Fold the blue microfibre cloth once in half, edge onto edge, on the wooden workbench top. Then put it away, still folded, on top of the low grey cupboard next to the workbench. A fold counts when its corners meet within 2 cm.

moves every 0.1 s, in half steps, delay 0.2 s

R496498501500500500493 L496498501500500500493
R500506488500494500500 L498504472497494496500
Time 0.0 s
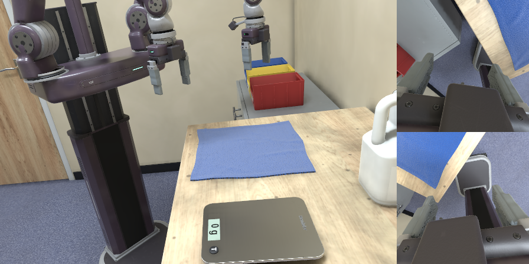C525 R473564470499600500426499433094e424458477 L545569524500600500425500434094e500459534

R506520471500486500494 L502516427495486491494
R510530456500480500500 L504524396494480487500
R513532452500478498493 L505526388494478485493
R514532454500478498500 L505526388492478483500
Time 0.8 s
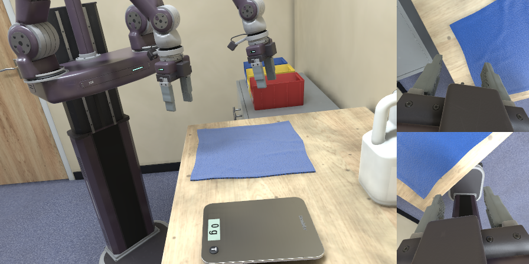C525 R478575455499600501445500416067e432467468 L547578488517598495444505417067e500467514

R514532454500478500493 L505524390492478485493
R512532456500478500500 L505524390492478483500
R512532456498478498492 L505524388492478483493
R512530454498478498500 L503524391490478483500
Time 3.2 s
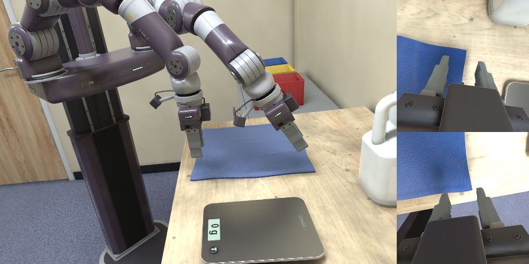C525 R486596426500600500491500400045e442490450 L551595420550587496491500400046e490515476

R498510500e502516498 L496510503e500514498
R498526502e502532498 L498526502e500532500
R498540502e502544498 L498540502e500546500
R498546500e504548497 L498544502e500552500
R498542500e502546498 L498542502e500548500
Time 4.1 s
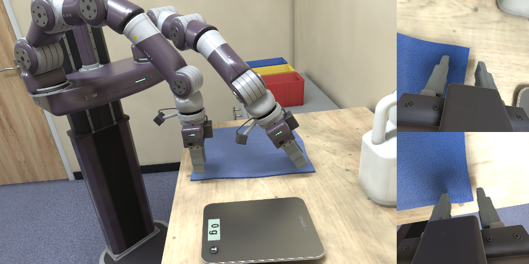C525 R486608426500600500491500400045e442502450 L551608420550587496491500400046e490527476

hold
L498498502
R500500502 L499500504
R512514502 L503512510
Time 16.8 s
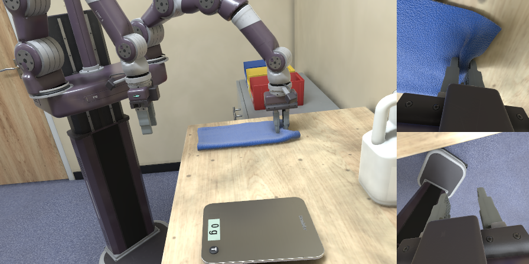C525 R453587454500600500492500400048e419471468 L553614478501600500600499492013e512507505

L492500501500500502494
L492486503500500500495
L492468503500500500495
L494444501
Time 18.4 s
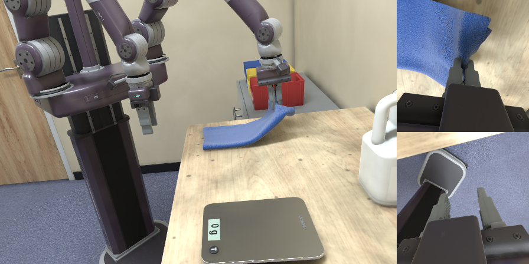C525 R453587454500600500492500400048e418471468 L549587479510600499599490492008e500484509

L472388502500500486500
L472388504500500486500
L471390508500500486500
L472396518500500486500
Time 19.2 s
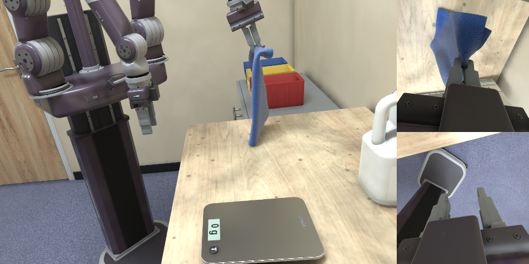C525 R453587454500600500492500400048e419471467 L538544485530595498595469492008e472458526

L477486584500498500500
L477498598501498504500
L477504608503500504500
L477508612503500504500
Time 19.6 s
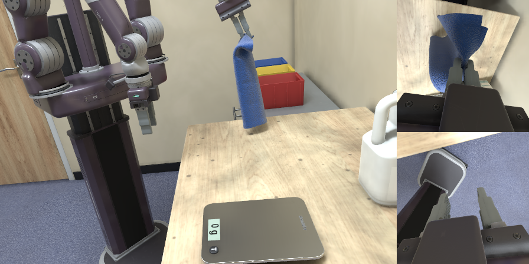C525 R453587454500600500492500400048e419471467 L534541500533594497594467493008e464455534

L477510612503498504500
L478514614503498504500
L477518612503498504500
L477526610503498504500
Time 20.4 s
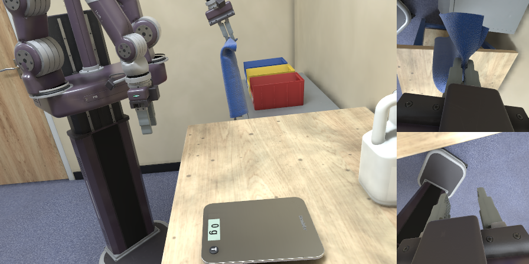C525 R453587454500600500492500400048e419471467 L526549546528596497596472493008e453453544

L486554571503498506500
L490562556
L494568541
L500574526
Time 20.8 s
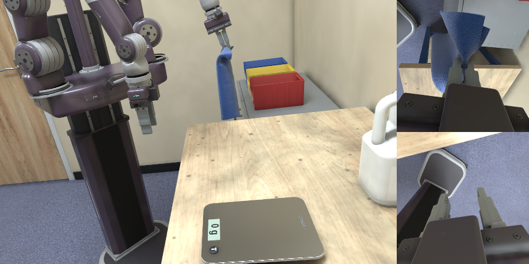C525 R453587454500600500492500400048e419471467 L523560562524597498597476494008e460455548

L510578515
L531580504
L552576499
L572562496
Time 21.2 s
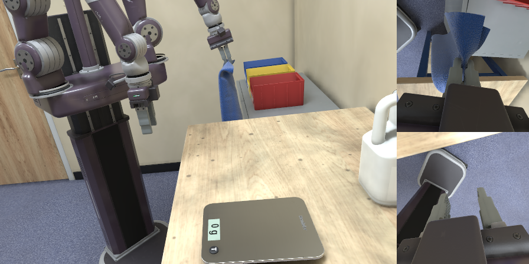C525 R453587454500600500492500400048e419471467 L525576567524597498597476494008e473461554

L588548494501500496500
L598536492501500490500
L602530494499500482500
L604526494499500478500
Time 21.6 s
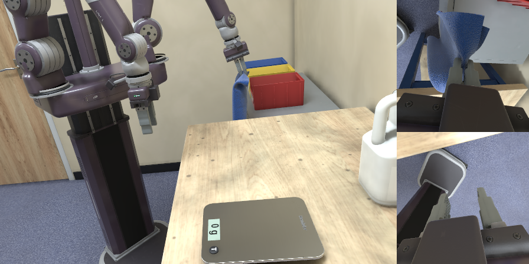C525 R453587454500600500492500400048e419471467 L541590566524597499597476494008e491472557

Re498500500 L606526493499500476500e549556501
L608530493499500476500
L608538493499500476500
L604542494499500476500
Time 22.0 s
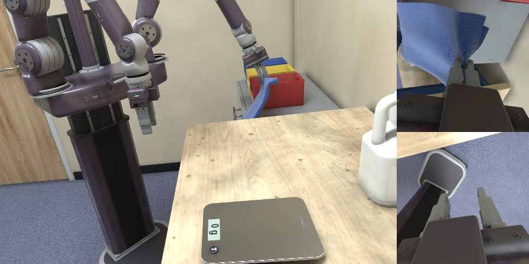C525 R453587454500600500492500400048e418471467 L566598565539592498592461494008e505487557

L600548494498500474500
L596556495498500474500
L592564495499500476500
L584570496499500476500
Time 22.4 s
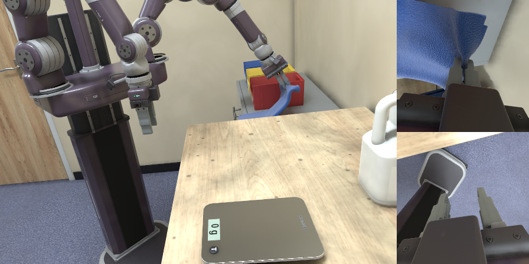C525 R453587454500600500492500400048e418471467 L585608563551586497586449495008e510503557

L576574495499500476500
L566568495499500482500
L554560496
L538544497
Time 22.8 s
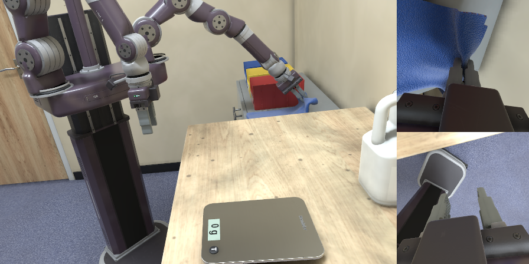C525 R453587454500600500492500400048e418471467 L602624562562578496578438495008e514529556

L524526499
L512508498
hold
hold
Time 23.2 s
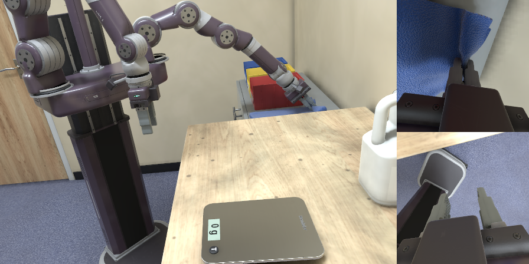C525 R453587454500600500492500400048e418471467 L610633562564577496577436495008e520543556

L500496500
hold
hold
L504492499500500498514
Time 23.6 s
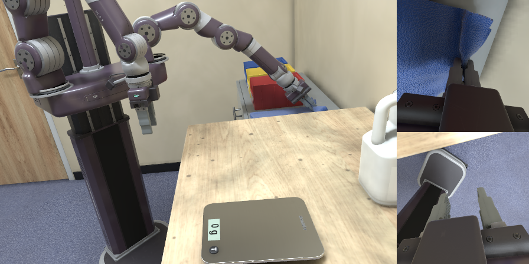C525 R453587454500600500492500400048e418471467 L610633562564577496577436495008e520544556

L510488501500500498524
L514488500
L516490500
L522492499
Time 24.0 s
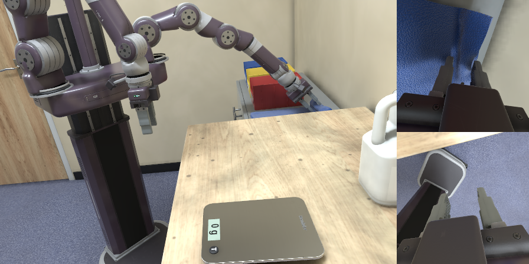C525 R453587454500600500492500400048e418471467 L613632562564576496576436495032e522543556

L528494498
L532490498
L530480498
L518454499
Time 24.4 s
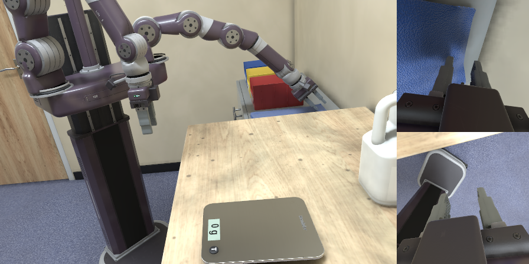C525 R453587454500600500492500400048e418471467 L618631561564577496576436495032e526544556

L504430499500500500511
L486412500500500502500
L466408501501500504521
L448408503501500508500
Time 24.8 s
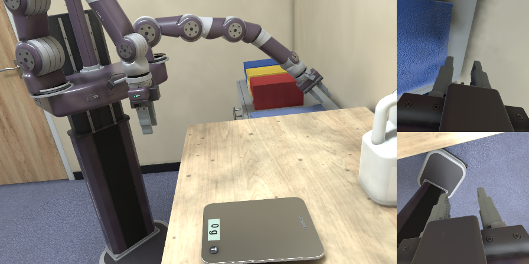C525 R453587454500600500492500400048e418471467 L621618561564577496577436495032e529532556

L436414505501500510530
L428422508500500512500
L421428513500500516508
L415432516501500518500
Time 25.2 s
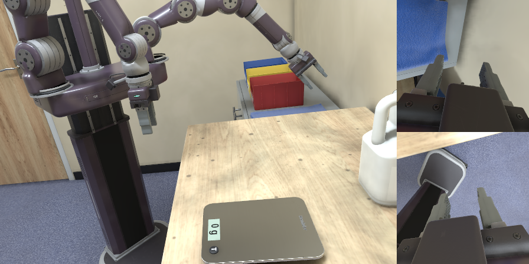C525 R453587454500600500492500400048e418471467 L611600562560580497580440495062e525507556

L417442516501500518500
L443466510502500512500
L473488506501500506500
hold
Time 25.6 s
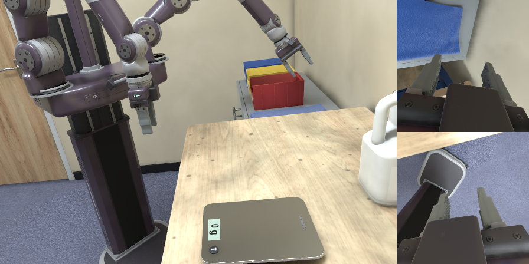C525 R453587454500600500492500400048e418471467 L597589565552586497585448495070e519492558

hold
hold
hold
hold
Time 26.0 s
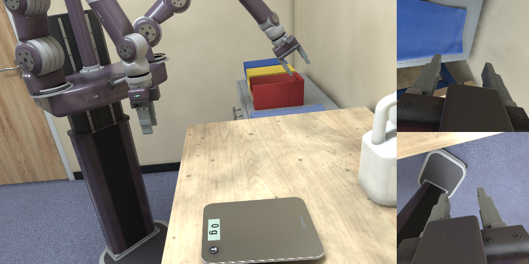C525 R453587454500600500492500400048e418471467 L596589565550586497586450495070e518489558

L494496499
hold
hold
hold
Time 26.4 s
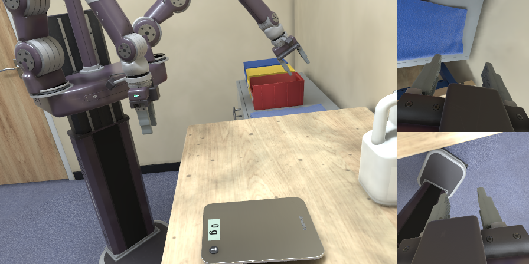C525 R453587454500600500492500400048e418471467 L595589565550586497586450494070e518489558

hold
hold
hold
hold
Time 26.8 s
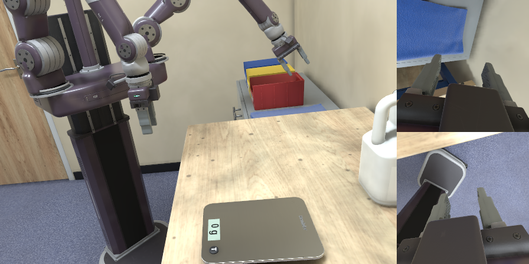C525 R453587454500600500492500400048e418471467 L595589565550586497586450494070e518489558

hold
hold
hold
hold
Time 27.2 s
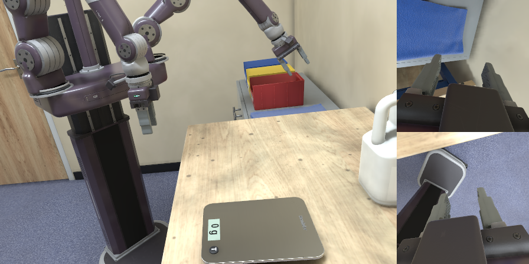C525 R453587454500600500492500400048e418471467 L595589565550586497586450494070e518489558

done
